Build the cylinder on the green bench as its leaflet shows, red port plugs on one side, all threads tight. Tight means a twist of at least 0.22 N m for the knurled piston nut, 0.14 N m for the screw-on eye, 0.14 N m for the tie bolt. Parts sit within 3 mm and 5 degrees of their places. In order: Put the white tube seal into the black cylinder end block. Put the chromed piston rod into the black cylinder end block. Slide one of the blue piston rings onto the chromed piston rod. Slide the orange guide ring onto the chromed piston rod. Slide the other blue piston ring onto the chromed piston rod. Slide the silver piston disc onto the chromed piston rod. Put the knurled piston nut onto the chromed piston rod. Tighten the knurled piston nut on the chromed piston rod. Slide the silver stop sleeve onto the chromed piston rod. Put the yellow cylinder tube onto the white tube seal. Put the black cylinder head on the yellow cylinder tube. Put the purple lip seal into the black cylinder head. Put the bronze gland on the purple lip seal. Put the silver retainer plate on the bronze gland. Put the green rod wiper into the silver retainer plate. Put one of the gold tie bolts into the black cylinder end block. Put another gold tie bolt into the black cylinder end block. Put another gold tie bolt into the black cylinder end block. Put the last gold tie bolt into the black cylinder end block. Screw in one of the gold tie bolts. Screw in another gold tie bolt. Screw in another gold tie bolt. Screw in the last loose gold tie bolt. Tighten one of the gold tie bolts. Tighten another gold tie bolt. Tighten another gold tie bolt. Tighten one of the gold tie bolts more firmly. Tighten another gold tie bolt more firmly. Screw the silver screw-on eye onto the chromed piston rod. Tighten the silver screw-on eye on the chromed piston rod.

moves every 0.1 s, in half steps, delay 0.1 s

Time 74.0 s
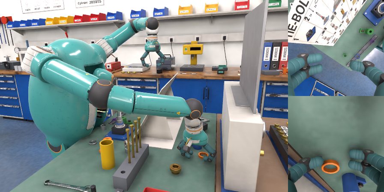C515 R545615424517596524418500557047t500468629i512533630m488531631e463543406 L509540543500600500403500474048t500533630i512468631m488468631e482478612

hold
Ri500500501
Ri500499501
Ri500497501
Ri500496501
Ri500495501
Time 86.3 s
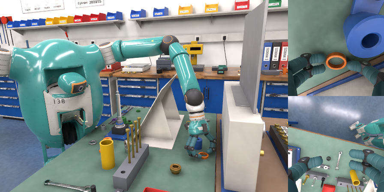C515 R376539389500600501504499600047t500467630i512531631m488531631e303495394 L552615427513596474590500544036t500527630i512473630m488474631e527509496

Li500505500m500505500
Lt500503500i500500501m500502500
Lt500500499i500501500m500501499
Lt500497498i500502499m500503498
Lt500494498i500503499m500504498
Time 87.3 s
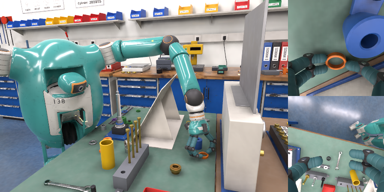C515 R376539389500600501504500600047t500467630i512531631m488531631e303495394 L553615427513596474590500544031t500526629i512476630m488478631e527509496

L500488500
L500478500
L500472500
L496464499
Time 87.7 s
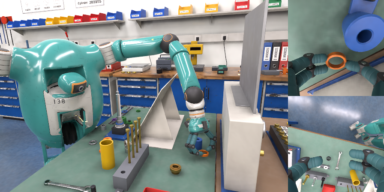C515 R376539389500600501504500600047t500467630i512531631m488531631e303495394 L553612428513596474590499544031t500526629i512477630m488478631e527507497

L491452497
L484434497
L480418497
L474408495e497458535
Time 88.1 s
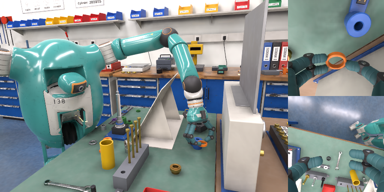C515 R376539389500600501504499600047t500467630i512531631m488531631e303495394 L550599427513596474590499544031t500526629i512477630m488478631e527500500

L472404495
L472400495
L470398494
L470402496
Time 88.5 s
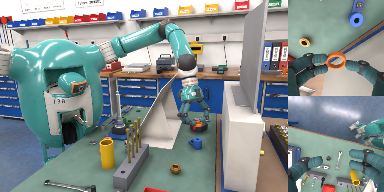C515 R376539389500600501504499600047t500467630i512531631m488531631e303495394 L544577426513596474590499544031t500526629i512477630m488478631e526491508

L470404496
L458412494
L442422491e484462505
L423450484
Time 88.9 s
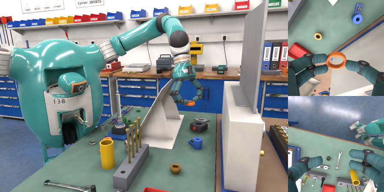C515 R376539389500600501504499600047t500467630i512531631m488531631e303495394 L535557425513596474590500544031t500526629i512477630m488478631e523483513

L407478481
L401496479
L400500477
L398502476e479476455
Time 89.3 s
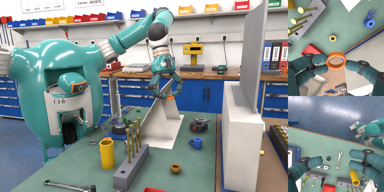C515 R376539389500600501504499600047t500467630i512531631m488531631e303495394 L515552421514596474590499544031t500526629i512477630m488478631e520477509

L398498478e472472450
L398498482e469472449
L400498483e467474449
L404502484e461472447
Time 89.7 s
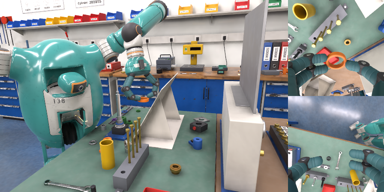C515 R376539389500600500504500600047t500467630i512531631m488531631e303495394 L495552417514596474590499544031t500526629i512477630m488478631e514471498

L412500485e459472452
L431498487e464478462
L452500492e475486475
L476500496
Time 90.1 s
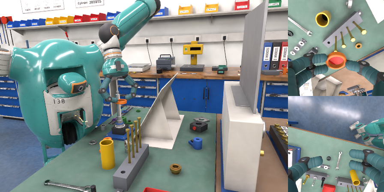C515 R376539389500600500504500600047t500467630i512531631m488531631e303495394 L475552413514596474590499544031t500526629i512477630m488478631e505465487

hold
hold
L500500500
hold
B498500506
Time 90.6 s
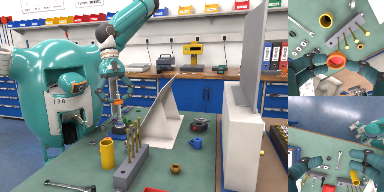C515 R376539389500600501504499600047t500467630i512531631m488531631e303495394 L473552413513596474590499544031t500526629i512477630m488478631e503465485

B494500517
B489500530
B484500541
B481500551
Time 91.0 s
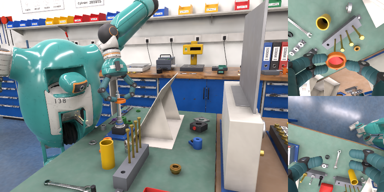C515 R380540390500600501499499600047t500467630i512531631m488531631e307495392 L476552419514596475588499548031t500526629i512477630m488478631e503465492

Li500505497 B478499560
B476499567
B474499572
B473499574
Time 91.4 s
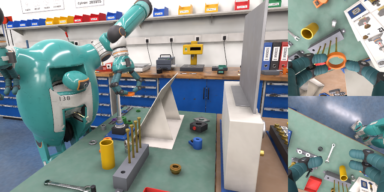C515 R394539397500600501481499598047t500467630i512531631m488531631e322495386 L483552443519596478578500563031t500526629i512477630m488478631e496465520

B473499575
B473499574
B474499572
Lt500495499i500505499m500504499 B476499567
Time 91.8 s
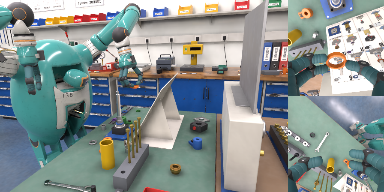C515 R409539410499600500459499591047t500467630i512531631m488531631e341495381 L485552474523596482561500579031t500526629i512477630m488478631e480465552

Lt500496499i500504499m500503499 B479499559
B482499550
B485500540
B489500529
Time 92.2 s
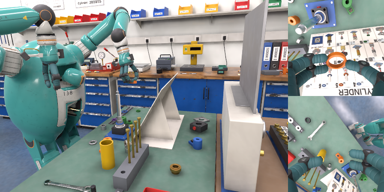C515 R419539421499600500443499582047t500467630i512531631m488531631e358495381 L482552499526596487545500589031t500526630i512477630m488478631e463465574

B494500517
hold
hold
hold
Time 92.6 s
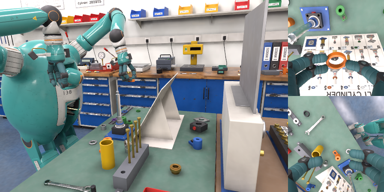C515 R421539426500600500438500578047t500467630i512531631m488531631e363495382 L479552507527596489540500592031t500526630i512477630m488478631e456465581

hold
hold
L491500490500518500500
L482502479500536500500
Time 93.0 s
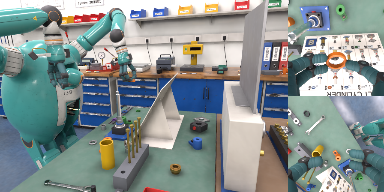C515 R421539425500600500438500578047t500467630i512531631m488531631e363495382 L480552506527596489540500592031t500526630i512477630m488478631e456465581

L476500473500550500500
L473500468500558500500
L472500465500562500500
L472500463499564502500t500496498
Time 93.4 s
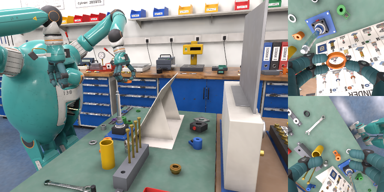C515 R421539425500600500438499578047t500467630i512531631m488531631e363495382 L474552500521596480570499572031t500526630i512477630m488478631e458467581

L471500463497566501500
L469502462498564499500e515520486
L470502464500562500500e513516481
L475504468500558500500e515522482
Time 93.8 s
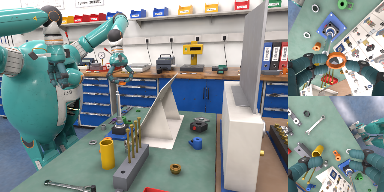C515 R422539425499600500438499578047t500467630i512531631m488531631e363495382 L467552492509596472595500530031t500526630i512477630m488478631e462472579

L482508477498544499500e515526486
L487518487499532502500e515524488
L496512494500518500500e508514494
hold
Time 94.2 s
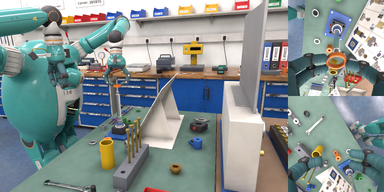C515 R421540425499600500438499578047t500467630i512531631m488531631e363495382 L463554487499596470600500498031t500526630i512477630m488478631e465477576

hold
hold
L499510497500498494500
L498518495500498487500
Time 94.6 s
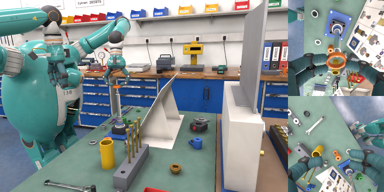C515 R421539425500600500438500578047t500467630i512531631m488531631e363495382 L462554486498595470600500493031t500526630i512477630m488478631e465478576

L498526495499500489500
L499534497
L498540499
L499542502498500499500
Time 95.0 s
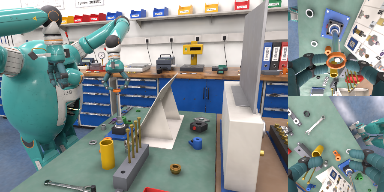C515 R421539425500600500438500578047t500467630i512531631m488531631e363495382 L462560485505595470600493493031t500526630i512477630m488478631e465478573

L499550502494500500500
L499558502489500501500
L501562503489500501500e514532503
L503562503489500501500e513532500
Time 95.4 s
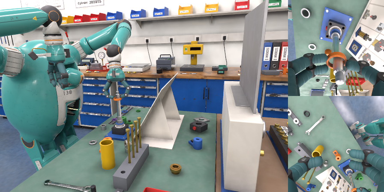C515 R421539425500600500438499578047t500467630i512531631m488531631e363495382 L462571485505594466600493494031t500526630i512477630m488478631e468483572

L504562501
L503562499
L501552498
L498540499
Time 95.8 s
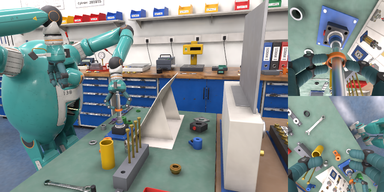C515 R421539425500600500438500578047t500467630i512531631m488531631e363495382 L463585485504592462600493494031t500526630i512477630m488478631e471491571

L500528500
L500520500
L500516500
L500514500e500504494
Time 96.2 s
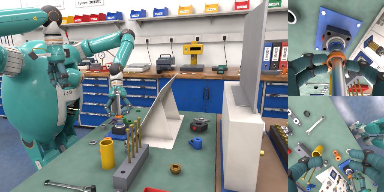C515 R421539425500600500438500578047t500467630i512531631m488531631e363495382 L463592485504592462600493494031t500526630i512477630m488478631e472496569

L500508500
hold
L500502500
hold
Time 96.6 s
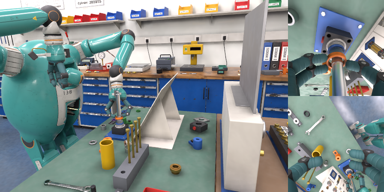C515 R421539425499600500438499578047t500467630i512531631m488531631e363495382 L462594485504592462600493494031t500526630i512477630m488478631e472497568

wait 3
L501502498
L501504498
L500506500
L500506500
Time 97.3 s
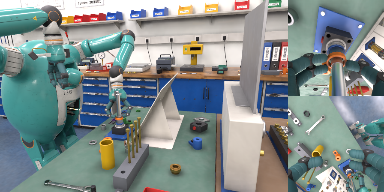C515 R421539425500600500438499578047t500467630i512531631m488531631e363495382 L463595485504592462600493494031t500526630i512477630m488478631e473498568

L500506500
L500508500
L500510500
L497510501
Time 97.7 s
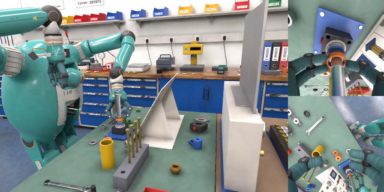C515 R421539425500600500438500578047t500467630i512531631m488531631e363495382 L463596485504592462600493494031t500526630i512477630m488478631e473499568

L497510501
L500500500
L500496500t500494497
hold
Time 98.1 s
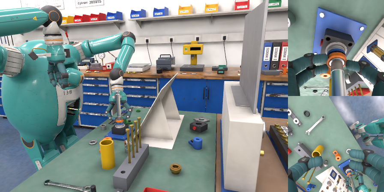C515 R421539425499600500438499578047t500467630i512531631m488531631e363495382 L463597485504592462600493494031t500526630i512477630m488479631e473500567

Lt500493497i500504498m500504499
hold
hold
Lm500504499
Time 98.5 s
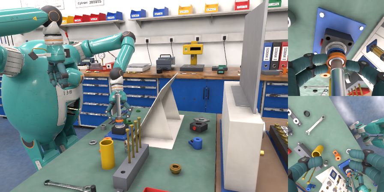C515 R421539425499600500438499578047t500467630i512531631m488531631e363495382 L463597485504592462600493494031t500526630i512477630m488478631e473500567

L498504499t500495498i500504499
L498510499m500503499
L498512499
L498510499t500494498m500504499
